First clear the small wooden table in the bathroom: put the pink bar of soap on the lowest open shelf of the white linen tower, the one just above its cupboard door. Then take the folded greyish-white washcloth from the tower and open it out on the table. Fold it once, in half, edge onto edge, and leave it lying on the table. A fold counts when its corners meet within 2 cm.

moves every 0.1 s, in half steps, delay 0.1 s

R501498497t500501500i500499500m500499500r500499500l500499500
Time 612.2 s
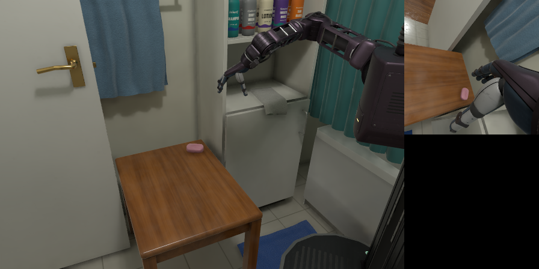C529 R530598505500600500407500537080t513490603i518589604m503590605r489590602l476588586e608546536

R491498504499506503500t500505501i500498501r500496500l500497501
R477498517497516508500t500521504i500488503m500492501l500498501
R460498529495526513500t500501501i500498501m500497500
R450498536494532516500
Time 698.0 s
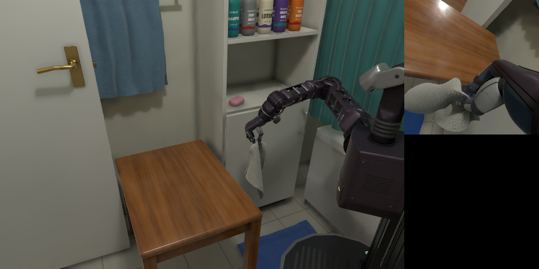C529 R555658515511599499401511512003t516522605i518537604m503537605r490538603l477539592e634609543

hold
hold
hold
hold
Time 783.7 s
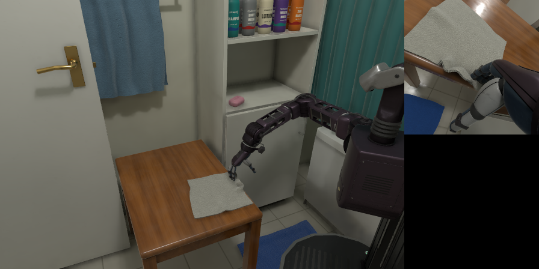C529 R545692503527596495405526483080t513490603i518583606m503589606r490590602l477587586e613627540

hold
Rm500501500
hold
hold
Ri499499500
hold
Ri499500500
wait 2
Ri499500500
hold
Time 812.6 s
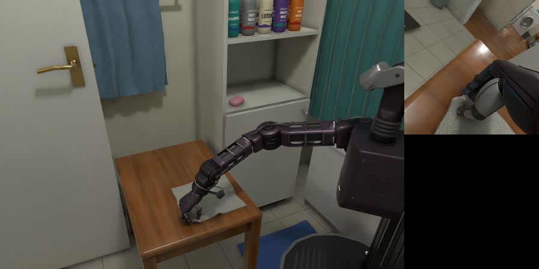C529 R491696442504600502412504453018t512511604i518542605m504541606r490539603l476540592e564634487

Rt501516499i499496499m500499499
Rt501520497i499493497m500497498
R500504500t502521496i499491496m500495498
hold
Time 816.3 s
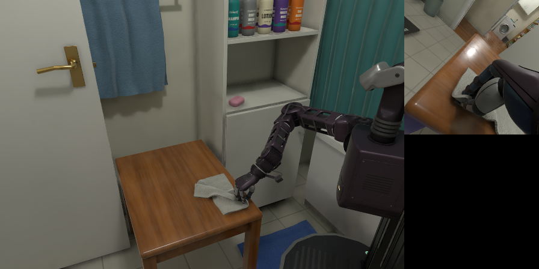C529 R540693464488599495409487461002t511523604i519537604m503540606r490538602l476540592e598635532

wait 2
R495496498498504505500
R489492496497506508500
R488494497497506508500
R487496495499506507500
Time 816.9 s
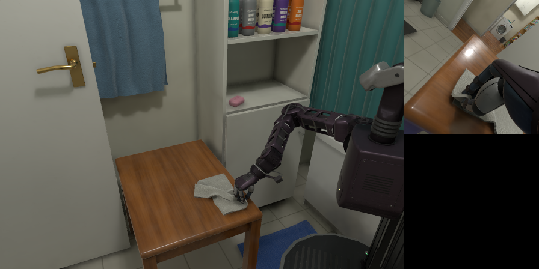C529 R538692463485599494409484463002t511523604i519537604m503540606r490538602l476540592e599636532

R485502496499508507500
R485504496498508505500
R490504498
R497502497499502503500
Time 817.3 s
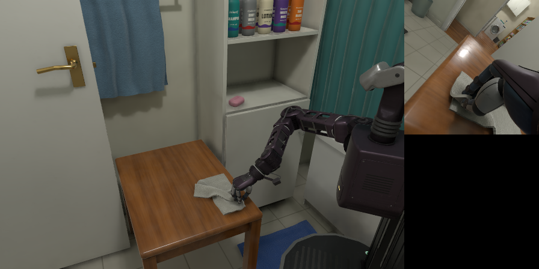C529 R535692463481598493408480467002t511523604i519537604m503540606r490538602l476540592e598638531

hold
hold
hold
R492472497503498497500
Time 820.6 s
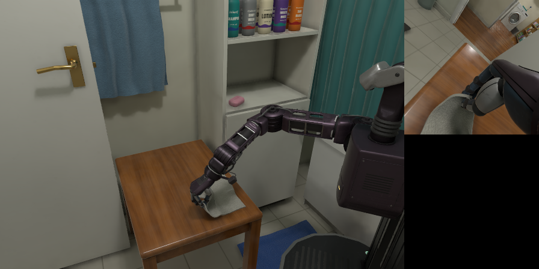C529 R499682446500600500408500462002t511523604i518536603m503539606r490538602l476540592e568624501

R477510488500502500500
R504504500499502503500
R534496513498502505500
R557492525497502508500
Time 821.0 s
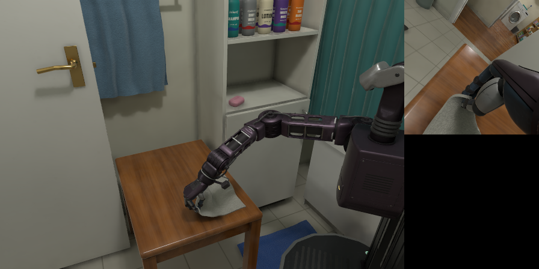C529 R496684445499600500407499463002t511523604i518536603m503539606r490538602l476540592e568626499

R569492531497502508500
R571494532497502508500
R573498531497502508500
R573502531495502509500
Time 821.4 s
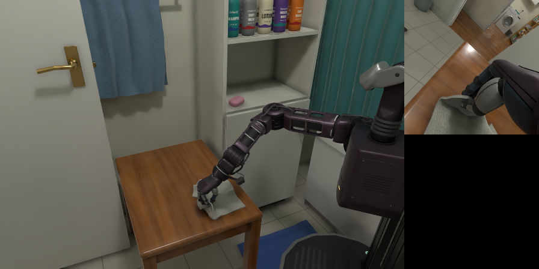C529 R507683450494600498407494464002t511523604i518537604m503540606r490538602l476540592e574625510

R570506530495502509500
R566512530495504509500
R560520526496504511500t503513497
R554526522498502510500
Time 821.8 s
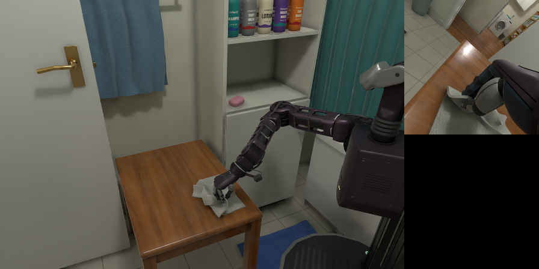C529 R521684456487599495407486466002t511523604i519537604m503540606r490538602l476540592e584629522

R545528517497502508500
R534530513
R529530511499500503500
R518518505
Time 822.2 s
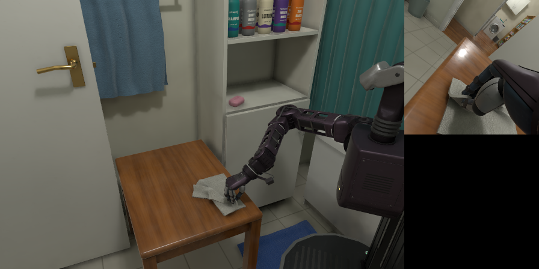C529 R530689460481598493407480468002t511524604i519537604m503540606r490538602l476540592e593636528

R507508501
hold
hold
hold
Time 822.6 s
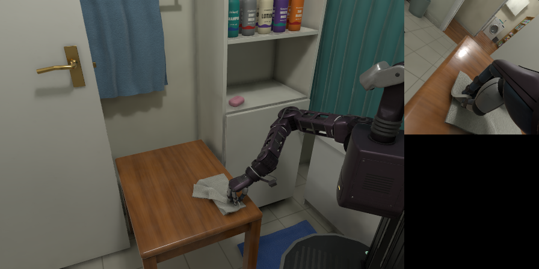C529 R532692461481598493408479468002t511524604i519537604m503540606r490538602l476540592e595638529

R483474492500498496500
R464452483503498492500
R442444474506496489500
R431452468505496487500e433430449
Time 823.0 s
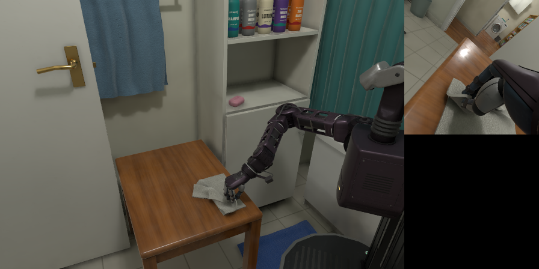C529 R527686459484599494407483467002t511524604i519537604m503540606r490538602l476540592e591633527

R422464463505496487500e433442438
R417476461505498487500
R418494460506498489500
R422510463505498491500
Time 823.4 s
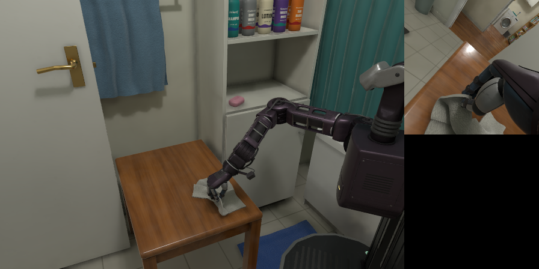C529 R512680452494600497407494464002t511523604i519537604m503540606r490538602l476540592e578622516

R428520467504498494500
R436524470502498495500
R446524474502498495500
R455522479503498497500
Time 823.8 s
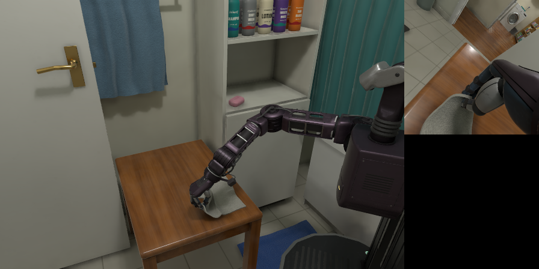C529 R498684446500600499407500462002t511523604i519537604m503540606r490538602l476540592e568623501

R461522481503498497500
R461524482
R466522483502500499500
R471518485502500499500e492536453
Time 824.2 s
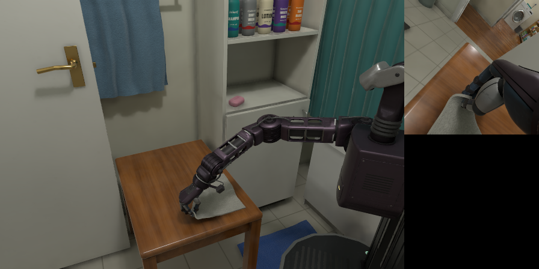C529 R490689442503600500408503461002t511523604i519537604m503540606r490538602l476540592e564628489

R482510490
hold
hold
hold
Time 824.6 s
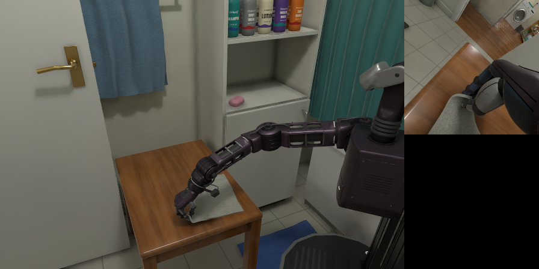C529 R487691441503600501408503461002t511523604i519537604m503540606r490538602l476540592e563633483

R516474506499500507500
R533452514496500511500
R553444520495502513500
R565454523495502509500
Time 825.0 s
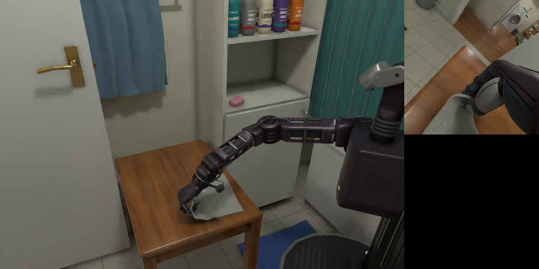C529 R491685442498600500408498461002t511523604i519537604m503540606r490538602l476540592e564629490

R574468528497502508500
R578478531497504508500
R582490531495504509500
R582500531495504509500
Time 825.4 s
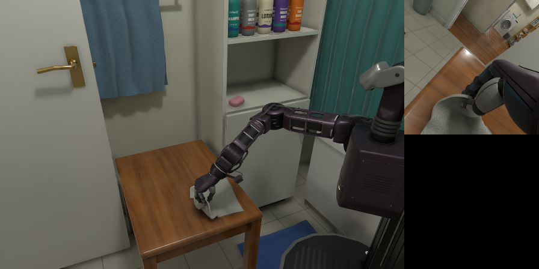C529 R505679448491600498407491463002t511523604i519537604m503540606r490538602l476540592e572624507

R579512530497504508500
R577522529497504508500
R569536526496502506500
R560548521496502506500
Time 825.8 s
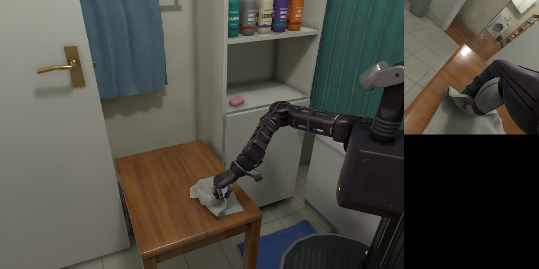C529 R522683455484599495407483466002t511524604i519537604m503540606r490538602l476540592e584630522

R545552517
R534548511499502503500
R518530505
hold
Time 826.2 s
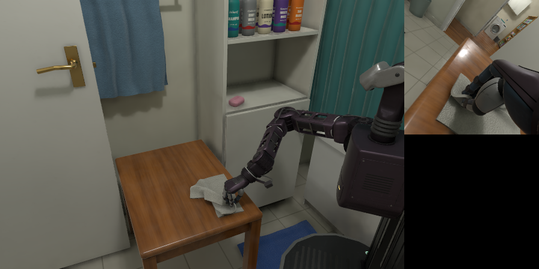C529 R528691457482598494407481468002t511524604i519537604m503540606r490538602l476540592e590637525

R502502499
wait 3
R500500500
R498502501
hold
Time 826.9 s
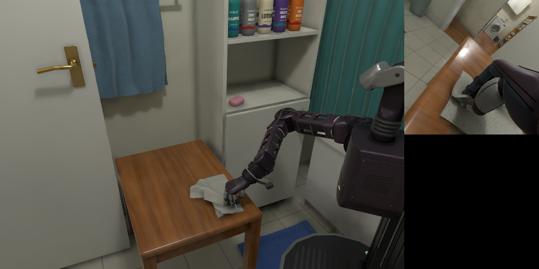C529 R528692458482598494407481468002t511524604i519537604m503540606r490538602l476540592e590638526

hold
R501500497
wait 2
R506500499
R513500501
R517500503499502503500
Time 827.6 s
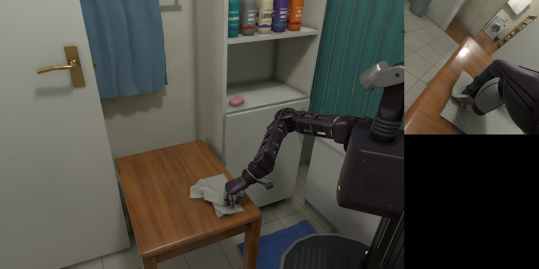C529 R529692458482598494407481468002t511524604i519537604m503540606r490538602l476540592e591638526

R517500503
R517500503
R516500502500502500500
R511500500
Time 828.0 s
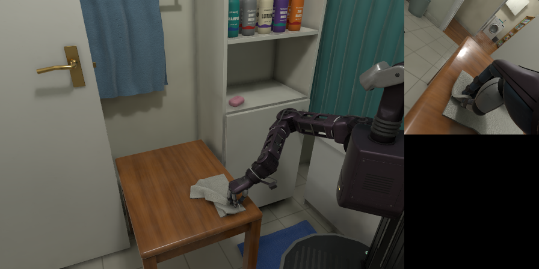C529 R532692459481598494407479468002t511524604i519537604m503540606r490538602l476540592e593639527

R506500499
R502500499
hold
hold
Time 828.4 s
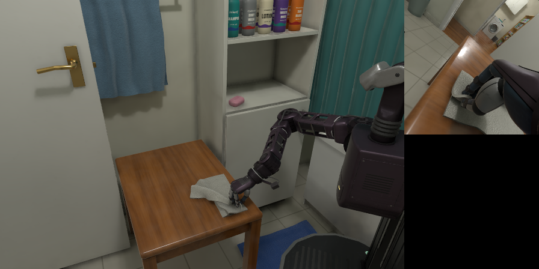C529 R533692459481598494407480469002t511524604i519537604m503540606r490538602l476540592e594640528

R499502498t502511497i499498499m500497498r499503500l499502500
R501504497t502502499i500509502m500509500r499509501l498510502
R504506500t502492500i500524502m500521500r499523502l499523501
R507504501t502488501i500528502m500523501r500522500l501524500
R510502502m500514499r501517499
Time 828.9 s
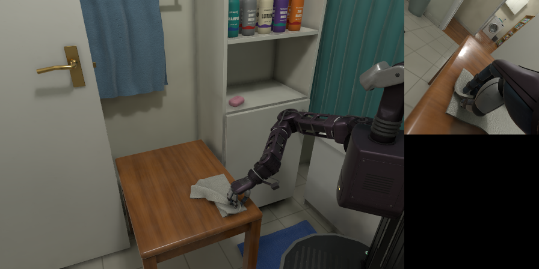C529 R534693459481598494407480469019t512520604i519551607m503554606r488553604l474556594e594640528

R512502503t500494500i499511499m500509499r501510498l502508498
R514500502
R514500502r500503500
R514500502l500501500
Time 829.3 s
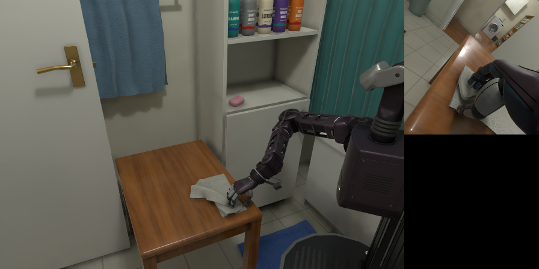C529 R536693460481598494407480469042t513512604i518567606m503567605r490567602l477568592e596641529

R515498504
R520492504
R524484505
R516468510501502497500
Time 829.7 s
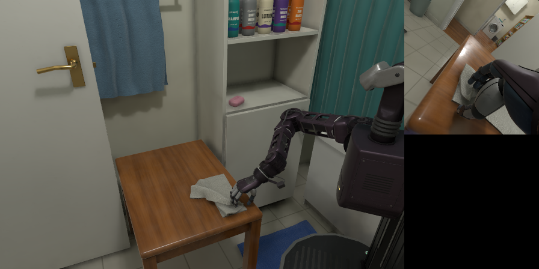C529 R540693461481598494407480469042t513512604i518567606m503567605r489567602l477569592e598641530

R502454514500506496500
R475448518501510493500
R450452525502512490500
R420468532505514487500
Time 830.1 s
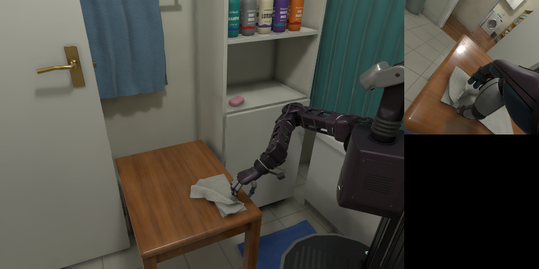C529 R538684464484599495405483474042t513512604i518567606m503567605r489567602l477569592e599635532

R398486537504514485500
R386496538504514485500
R386500538502516486500
R391504536503516488500
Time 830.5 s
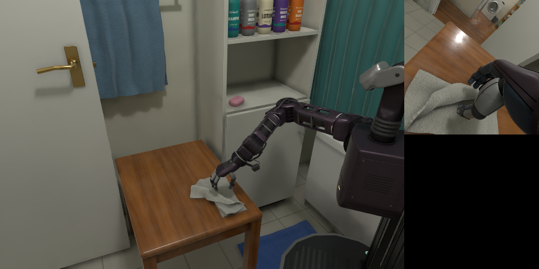C529 R519682472494600498402494483042t513512604i518567606m503567605r489567602l477569592e590627527

R397510533504514489500
R409520526503510492500
R420530518502508495500
R434534514501508497500
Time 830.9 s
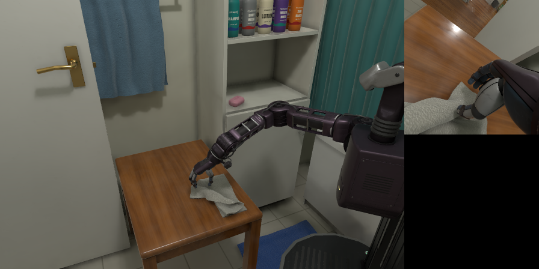C529 R499684478502600499400502491042t513512604i518567606m503567605r489567602l477569592e579626517

R449528510501506497500
R471516504
hold
R500502500
